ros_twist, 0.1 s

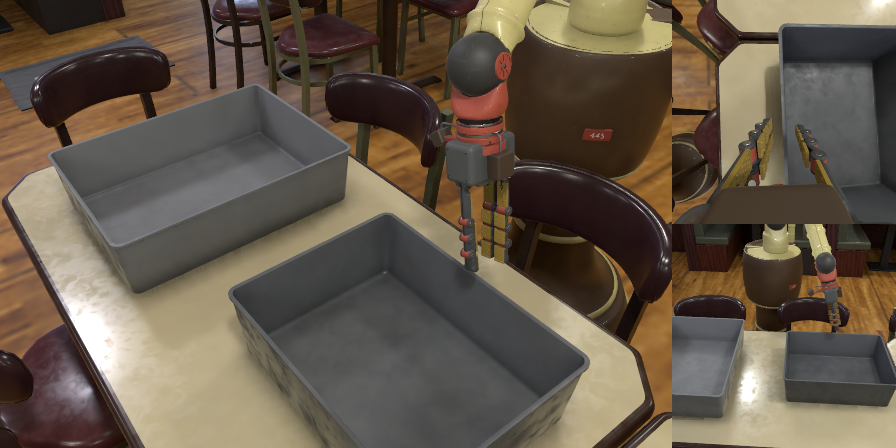R 768 -278 923, 24 12 -96, 70 -70 9, 37. Camera 1503 -366 1550, -77 -14 -62, -15 99 -3

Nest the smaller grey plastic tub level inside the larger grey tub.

twist: {linear: {x: 0.004, y: -0.001, z: -0.118}, angular: {x: 0.00, y: 0.00, z: 0.00}}
gripper: {position: 0.037}
